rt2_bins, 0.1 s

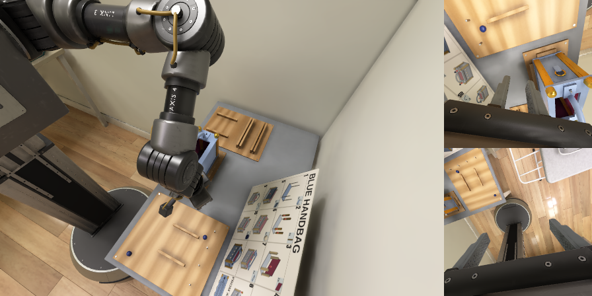R 336 -155 456, 0 0 -100, 0 -100 0, 110. L 499 234 146, -3 24 -97, -92 38 13, 30. Camera 676 56 735, -29 50 -82, 85 53 2

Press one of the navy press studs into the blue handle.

0 128 128 128 128 128 128 0 138 117 114 119 130 89 195
